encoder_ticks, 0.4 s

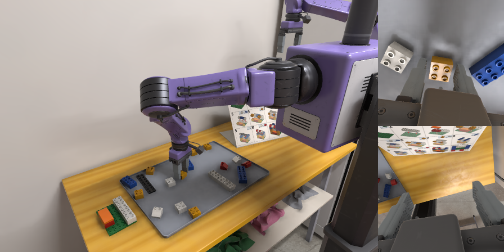R joints 127 54 75 93 65 131 172, 495 -278 474, 0 0 -100, 0 -100 0, 94. L joints 84 64 56 101 -86 -61 85, 427 341 26, -1 0 -100, 44 -90 0, 44. Torso joints 844. Base. Camera -330 700 640, 80 -42 -43, -47 -88 -2
3492,2658,2905,3110,2783,3542,4004,94,3001,2774,2684,3199,1071,1355,3015,44,844,0,0,2048

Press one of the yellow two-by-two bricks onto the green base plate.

3492,2657,2905,3110,2783,3542,4004,94,2997,2770,2681,3195,1068,1362,3014,0,844,0,0,2048
